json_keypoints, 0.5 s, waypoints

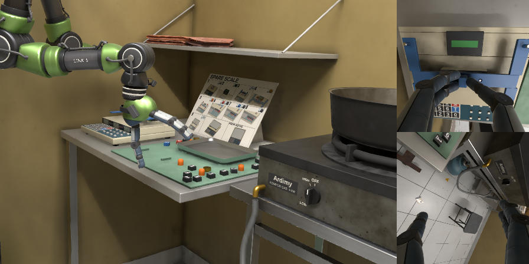R 336 -398 148, 48 -34 -81, 66 -47 58, 126, tips 0 -75 146, 12 74 147, -12 74 147. L 499 376 109, -1 6 -100, 21 -98 -6, 10, tips 0 14 145, 12 -13 147, -12 -13 146. Base. Camera -22 -1377 423, 41 89 -21, 91 -41 5
{"right": {"points": [278.7, -357.3, 245.1, 287.7, -363.5, 105.0, 384.5, -431.9, 190.4], "thumb": [0.0, -74.9, 145.6], "index": [11.5, 73.7, 146.7], "middle": [-11.5, 73.7, 146.7]}, "left": {"points": [500.1, 369.2, 228.8, 502.0, 361.1, 108.1, 495.7, 390.6, 109.8], "thumb": [0.0, 14.2, 144.8], "index": [11.5, -13.1, 146.5], "middle": [-11.5, -13.2, 146.2]}, "base": [0.0, 0.0, 0.000]}

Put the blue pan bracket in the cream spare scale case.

{"right": {"points": [278.6, -357.3, 245.1, 287.6, -363.5, 105.0, 384.4, -431.9, 190.5], "thumb": [0.0, -74.8, 145.6], "index": [11.5, 73.6, 146.8], "middle": [-11.5, 73.6, 146.8]}, "left": {"points": [499.6, 369.5, 219.5, 501.3, 363.4, 98.9, 495.8, 389.3, 100.4], "thumb": [0.0, 13.7, 144.4], "index": [11.5, -12.5, 145.9], "middle": [-11.5, -12.6, 145.6]}, "base": [0.0, -0.1, 0.000]}
